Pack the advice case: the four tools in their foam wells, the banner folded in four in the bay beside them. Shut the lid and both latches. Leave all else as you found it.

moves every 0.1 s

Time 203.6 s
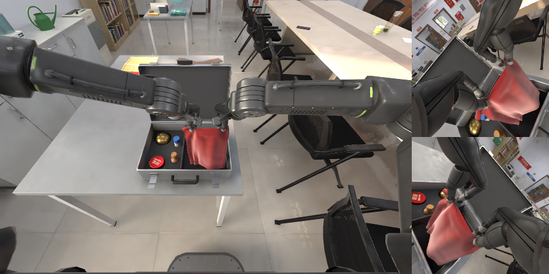C550 R513597342500600500464500593000t509530605i520538604m505543607r492536547l482535543e594543299 L490597343500600500461500408000t513471606i517459605m507459606r492464547l482465543e414522299 E500550

R499519488 L499520487
R500520488e499508501 L499519487
R500521489 L499520489
R500522493 L499521493
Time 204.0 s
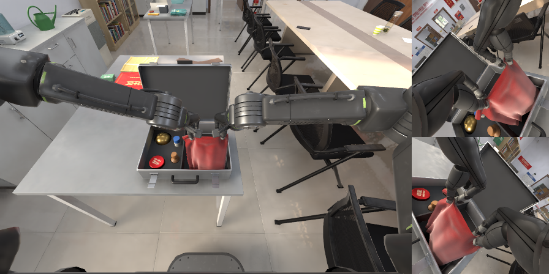C550 R513604339500600500464500593000t509530605i520538604m505543607r492536547l482535543e594545299 L489604339500600500461500408000t513471606i517459605m507459606r492464547l482465543e414526301 E500550

R500522497e498517502 L499522498
R500522502501500500500 L500523502
R500521505502500500500 L500522506502500500500
R501520509503500500500 L500521509503500500500
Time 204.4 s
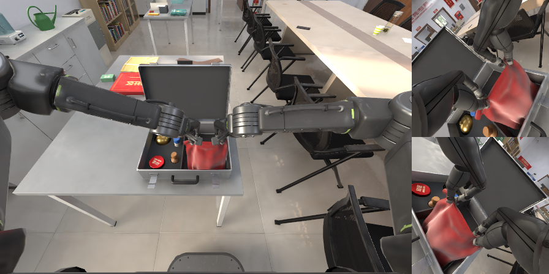C550 R513611340500600501464500593000t509530605i520538604m505543607r492536547l482535543e594551300 L490611340500600501461501408000t513471606i517459605m507459606r492464547l482465543e415531303 E500550

R500519511504500500500 L500519512504500500500
R500518513504500500500 L500517513504500499500
R500518514504500500500 L500517514504500499500
R500517514504500500500 L500517514504500500500e505513505
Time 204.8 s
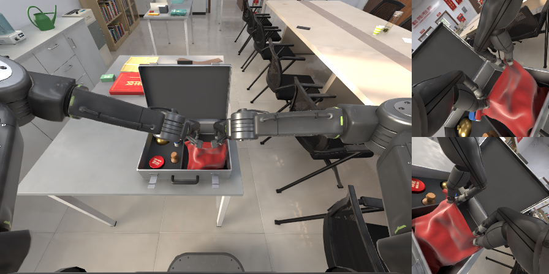C550 R513617344500600504464496593000t509530605i520538604m505543607r492536547l482535543e592555300 L490617345500600505461505408000t513471606i517459605m507459606r492464547l482465543e416537304 E500550

R500516514504500500500 L500517515504500500500e506512505
R500516515504500500500 L500516515504500500500
R500515514504500500500 L500516515504500500500
R500512512 L500513512
